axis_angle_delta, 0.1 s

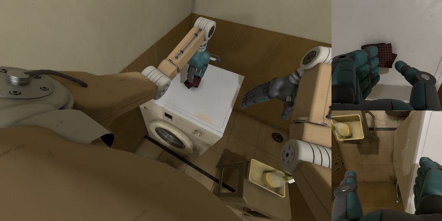R 639 -214 950, 0 0 -100, 1 100 0, 156, tips 0 -96 181, 43 93 184, 14 93 184, -14 93 184, -43 93 184. L 673 195 943, 6 0 -100, -100 -2 -6, 42, tips 0 35 180, 43 -32 184, 14 -32 184, -14 -32 184, -43 -32 184. Camera 85 36 1454, 46 28 -84, 52 -85 0

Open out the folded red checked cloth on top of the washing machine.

right position: 0.0 0.0 0.0; thumb: 0.0 0.0 0.0; index: 0.0 0.0 0.0; middle: 0.0 0.0 0.0; ring: 0.0 0.0 0.0; little: 0.0 0.0 0.0
left position: -0.1 -0.2 -2.3; rotation: -0.04 -0.92 0.39 2.9; gripper: 4.3; thumb: 0.0 0.1 0.0; index: 0.0 0.0 0.0; middle: 0.0 0.0 0.0; ring: 0.0 0.0 0.0; little: 0.0 0.0 0.0
